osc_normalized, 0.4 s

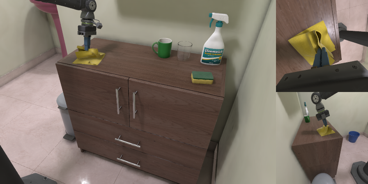R 610 -233 580, -28 0 -96, -96 0 28, 3. Camera -261 -879 1042, 75 29 -59, 36 -93 0

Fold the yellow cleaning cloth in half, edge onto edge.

[0.406, 0.011, -0.046, -0.032, 0.134, 0.005, 1.00]
